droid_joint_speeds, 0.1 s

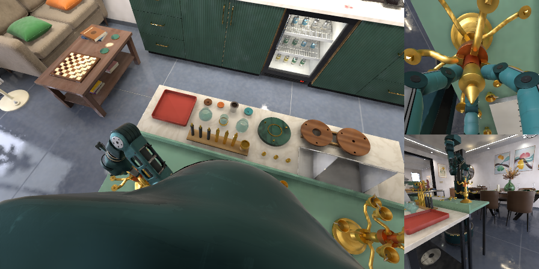R joints -60 11 113 40 -105 125, 198 345 1038, 0 0 -100, 68 -74 0, 27, tips 0 -21 153, 19 11 152, -18 11 152. Torso joints 844. Base. Camera 91 19 1719, 44 13 -89, 28 -96 0

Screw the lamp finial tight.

[-0.13, -0.18, 0.23, -0.53, 0.51, 0.86, 0.92, 0.000, 0.000, 0.000, 0.000, 0.000, 0.000, 0.000, 0.000, 0.000, 0.000, 0.000, 0.000, 0.00]
